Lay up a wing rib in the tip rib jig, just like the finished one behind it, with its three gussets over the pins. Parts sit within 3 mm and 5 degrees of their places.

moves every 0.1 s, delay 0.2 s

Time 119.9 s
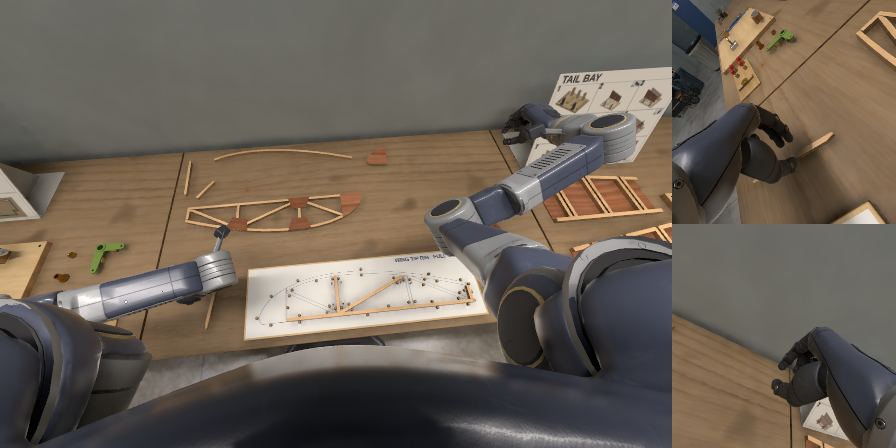C563 R612621378490594534497466594006t515532624i516562626m506544575r490540566l479539560e562611300 L414669287500600500600500497020t515471625i524436625m506435625r490460566l479461559e380589252 E494563

R497489503502486492500e527499491
R499492500500486491500e528498491
R500497498499487491500e527497490
R501502495498487492500e526497488
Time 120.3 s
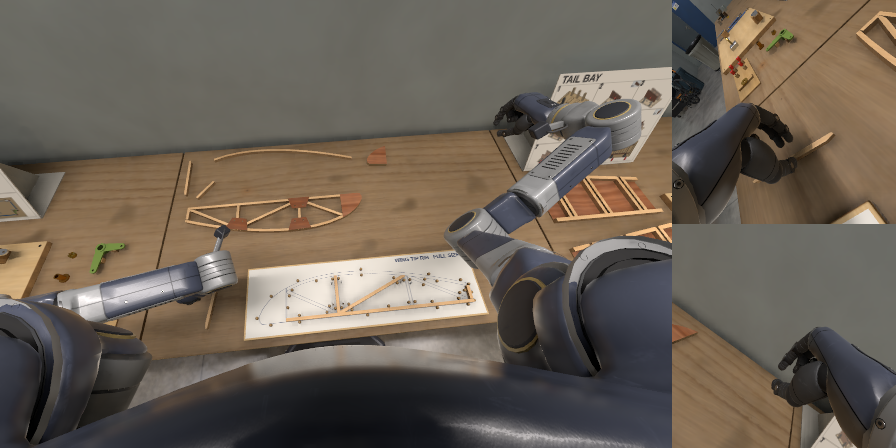C563 R609617380491594534473465590006t515532624i516562626m506544575r490540566l479539560e573612295 L414669287500600500600500497020t515471625i524436625m506435625r490460566l479461559e380589252 E494563

R501506492497488493500e526497487
R502511489496489493500e525497485
R503514486495489494500e524496485
R503517484494490496500e522496485
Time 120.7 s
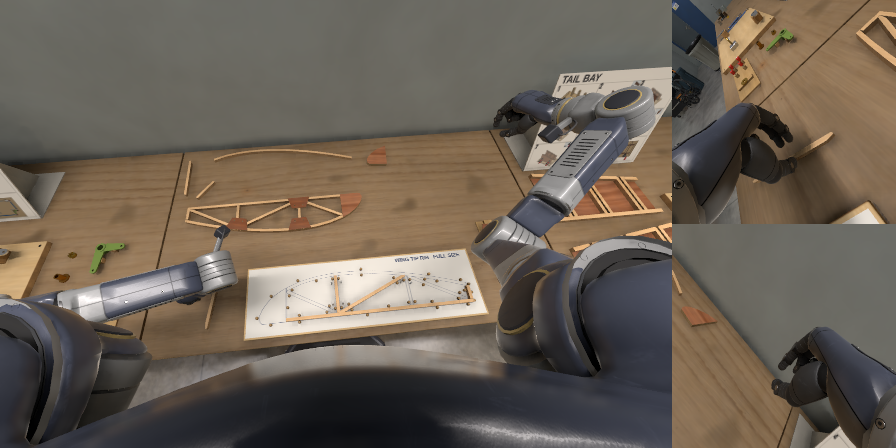C563 R609619378497596528453474584006t515532624i516562626m506544575r490540566l479539560e585610289 L414669287500600500600500497020t515471625i524436625m506435625r490460566l479461559e380589252 E494563

R504519482493491497500e520496485
R505520480493492497500e519496484
R506520480493493498500e517496484
R505520479493494499500e515495486
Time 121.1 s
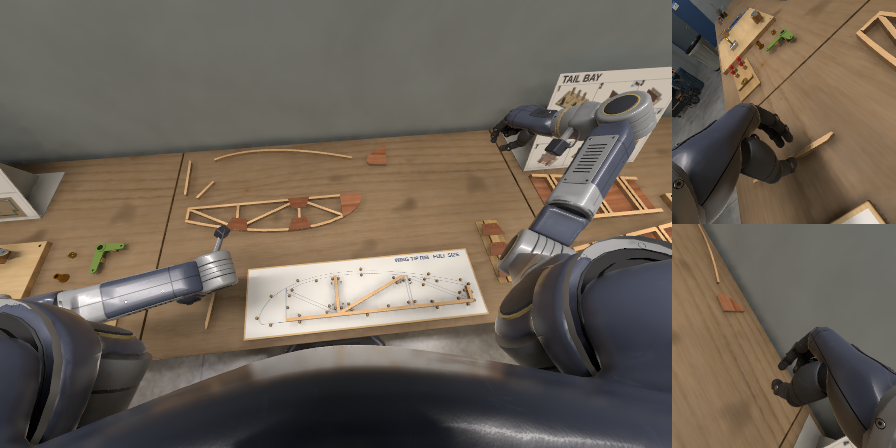C563 R611627371500598518439486578006t515532624i516562626m506544575r490540566l479539560e594609282 L414669287500600500600500497020t515471625i524436625m506435625r490460566l479461559e380589252 E494563

R505519479494494499500e513496486
R505518480494495500500e511496487
R505515481494497500500e509497489
R504513483495497500500e507497491
